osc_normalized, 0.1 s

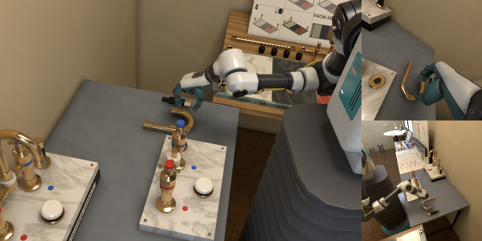R 350 -363 114, 4 -1 -100, 93 -37 5, 36, tips 15 21 124, 24 72 125, 6 73 125, -10 40 66, -21 39 60. Base. Camera 454 585 938, -7 -73 -69, -100 1 8

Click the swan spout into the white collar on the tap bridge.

[-0.021, -0.006, -0.076, 0.000, -0.005, -0.058, 0.26, 0.000, 0.000, 0.000, 0.000, 0.000, 0.000, 0.000, 0.000, 0.000, 0.000, 0.000, 0.000, 0.000, 0.000, 0.000, 0.000, 0.000, 0.000]
